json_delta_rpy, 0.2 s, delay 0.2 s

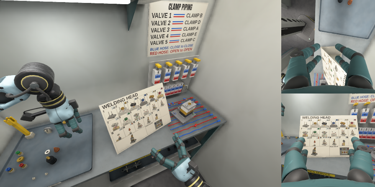R 357 -64 1011, 76 64 7, 64 -77 0, 112, tips 19 -66 131, 19 66 131, -19 66 131, -19 -66 131. L 315 310 1123, 0 -1 -100, 79 62 -1, 37, tips 19 25 131, 19 -28 132, -19 -27 132, -19 28 132. Base. Camera 136 15 1471, 77 12 -62, 16 -99 0

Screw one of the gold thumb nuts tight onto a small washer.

{"left": {"position": {"x": -6.3, "y": 35.9, "z": -12.4}, "rotation": {"roll": -0.1, "pitch": 0.0, "yaw": 4.5}, "grip": 0.27, "thumb": {"thumb_x": 0.0, "thumb_y": 3.1, "thumb_z": 0.8}, "index": {"index_x": 0.0, "index_y": -2.7, "index_z": 1.9}, "middle": {"middle_x": 0.0, "middle_y": -1.6, "middle_z": 1.8}, "ring": {"ring_x": 0.0, "ring_y": 2.7, "ring_z": 1.9}}}
